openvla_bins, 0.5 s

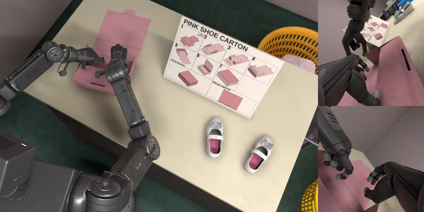R -175 -207 1328, -2 4 100, -5 -100 3, 15, tips 14 30 101, 19 58 104, 5 58 103, -8 34 55, -18 33 49. L -272 -174 1352, 23 29 93, -95 29 15, 33, tips 12 -9 94, 13 -72 95, 5 -37 62, -8 -34 56, -18 -33 50. Base. Camera 1281, 0 -36 -93

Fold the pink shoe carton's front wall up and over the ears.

128 128 127 128 128 128 0 128 132 127 127 121 126 128 123 127 128 128 126 128 128 126 128 127 126 128 128 128 151 131 130 128 128 128 128 128 128 128 128 128 128 128 128 128 128 128 128
